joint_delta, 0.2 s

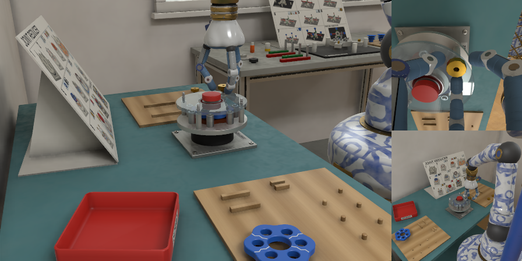R joints 62 13 36 115 -9 54 -171, 393 -198 113, 1 0 -100, -86 52 -1, 34, tips 0 -25 147, 22 13 146, -21 12 147. Torso joints 460. Base. Camera 758 666 361, -30 -88 -36, -94 33 -3

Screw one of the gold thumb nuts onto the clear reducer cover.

R499501500499500500502491t500505500i496497500m505497500
